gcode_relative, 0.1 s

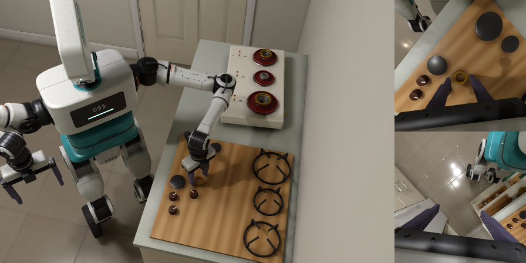R 330 -292 283, 0 0 -100, 0 100 0, 128. L 430 256 46, 0 0 -100, -16 99 0, 58. Base. Camera 1138 -163 1452, -52 30 -80, 50 87 0

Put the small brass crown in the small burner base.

T2 G91 G1 X0.1 Y0.1 Z-5.2
